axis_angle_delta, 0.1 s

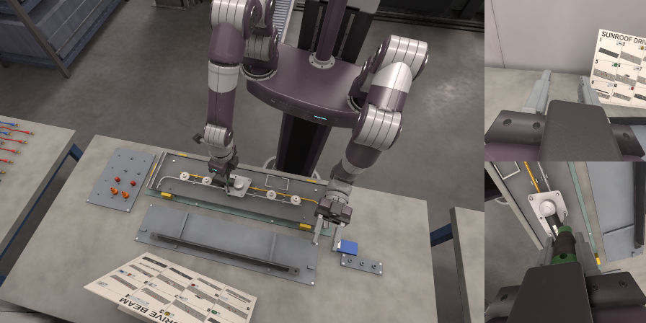R 421 -145 214, -1 0 -100, 100 3 -1, 31. L 506 214 219, 100 6 -7, 6 -100 0, 45. Base. Camera 768 104 1015, -44 -23 -87, -43 90 -2

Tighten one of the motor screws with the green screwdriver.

right position: -0.1 0.0 -0.2; rotation: -0.01 -0.02 -1.00 26.0; gripper: 0.0
left position: 0.0 0.0 0.0
base: 0.0 0.0 0.0
